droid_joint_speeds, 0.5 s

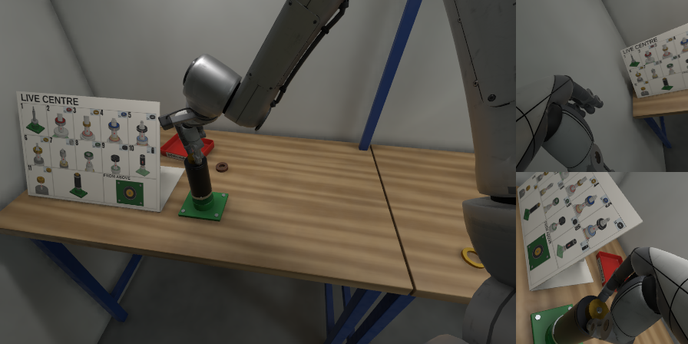R joints 134 38 -146 118 41 -19 125, 636 -46 188, 0 1 -100, 96 28 0, 14, tips 15 29 134, 16 71 135, 7 48 68, -11 47 60. L joints 18 108 29 104 106 -94 26, 460 523 501, 0 0 -100, -100 0 0, 104, tips 9 10 133, 25 -112 135, 7 -113 135, -11 -113 131. Torso joints 710. Base. Head -20 41. Camera 134 -27 556, 70 -26 -66, -34 -94 0

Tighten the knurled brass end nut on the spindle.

[-0.20, -0.27, 0.74, -0.26, 1.72, -1.52, 0.48, 1.00, 0.000, 0.000, 0.000, 0.000, 0.000, 0.000, 0.000, 0.000, 0.000, 0.000, 0.000, 0.000, 0.00, 0.00, 0.00, 0.00, 0.00, 0.00, 0.00, 0.00, 0.000, 0.000, 0.000, 0.000, 0.000, 0.000, 0.000, 0.000, 0.000, 0.000, 0.000, 0.000, 0.001, 0.000, 0.000, 0.000, 0.00, 0.00]
